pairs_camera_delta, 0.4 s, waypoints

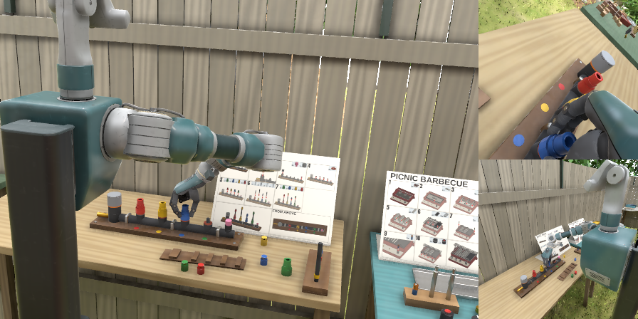R -181 179 1593, -5 95 30, -100 -6 2, 23, tips 14 27 124, 24 63 125, 6 66 125, -10 43 56, -22 42 51. Base. Camera 745, 5 -95 -30

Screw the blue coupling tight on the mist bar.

position x=+0 y=-1 z=-2 rotation rx=-0.7 ry=+17.9 rz=+5.9 grip=-14 thumb thumb_x=+6 thumb_y=+31 thumb_z=-12 index index_x=-2 index_y=-13 index_z=-5 middle middle_x=-1 middle_y=-16 middle_z=-6 ring ring_x=+0 ring_y=+0 ring_z=+0 little little_x=+1 little_y=+0 little_z=+0 | base forward=+0 left=-1 turn_left=+0.0
